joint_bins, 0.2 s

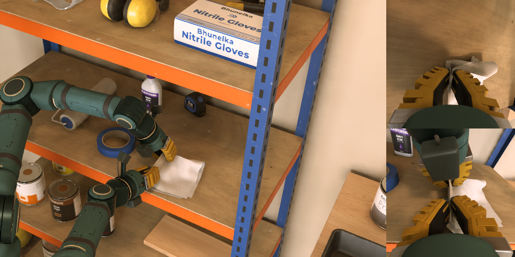R joints -31 83 57 89 21 -28 70, 290 521 985, 12 96 -24, 92 -2 38, 2. L joints 129 59 119 119 -90 74 -87, 292 604 988, 35 35 -87, 93 -1 37, 2. Torso joints 10. Camera 859 -380 2006, -35 70 -63, 88 47 4

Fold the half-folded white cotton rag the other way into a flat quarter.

124 117 122 124 143 136 124 7 118 132 135 120 131 143 124 5 128
